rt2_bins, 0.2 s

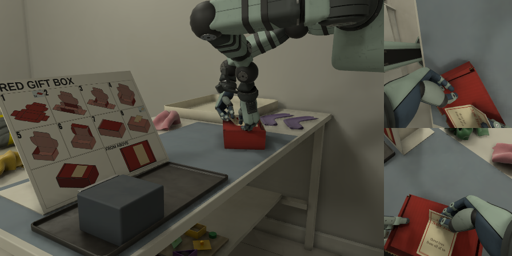R 519 -22 865, -76 19 -62, 65 34 -69, 0, tips 14 34 104, 20 44 105, 5 44 105, -8 36 48. L 434 31 858, 60 -51 -62, 63 -18 75, 0, tips 12 -29 104, 14 -46 104, 5 -37 63, -8 -34 56. Base. Camera -219 1002 1123, 66 -72 -23, -74 -67 1

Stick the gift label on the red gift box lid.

0 125 127 131 130 126 128 255 127 125 129 128 129 128 128 131 129 128 128 128 128 128 128 128 128 128 240 128 128 128 128 126 128 128 128 128 128 128 128 128 128 128
